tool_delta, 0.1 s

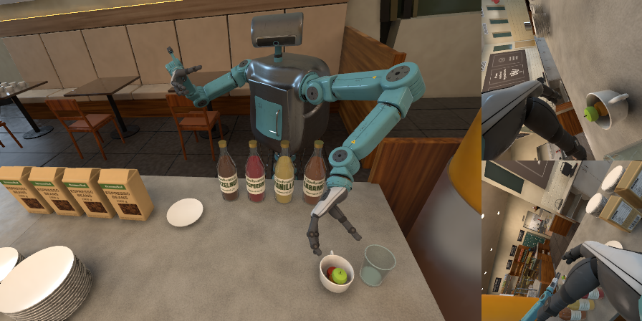R -207 235 877, 82 -17 -54, -43 43 -79, 96, tips 15 -12 123, 21 106 124, 4 106 125. L 198 533 347, 23 58 -78, 96 0 28, 96, tips 15 12 123, 21 -106 124, 4 -106 125. Camera 685, -5 58 81, 100 9 0

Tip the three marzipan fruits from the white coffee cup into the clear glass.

R500500500 L512499510500500500500t500500500
